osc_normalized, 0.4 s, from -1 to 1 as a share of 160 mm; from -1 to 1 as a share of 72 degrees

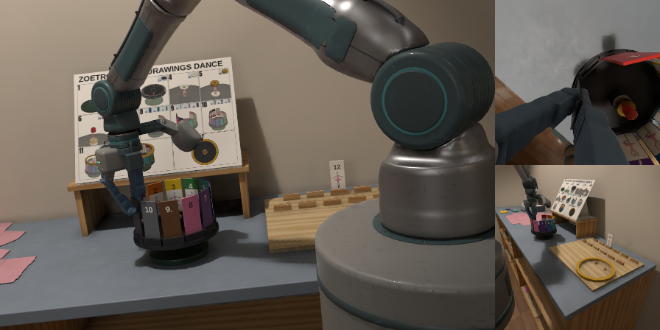R 437 512 862, 0 -1 -100, 57 -82 0, 2. Base. Camera -696 223 1213, 97 4 -23, 1 -99 -11

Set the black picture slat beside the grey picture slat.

[-0.003, -0.003, -0.012, -0.002, 0.001, 0.000, 0.67, 0.000, 0.000, 0.000]
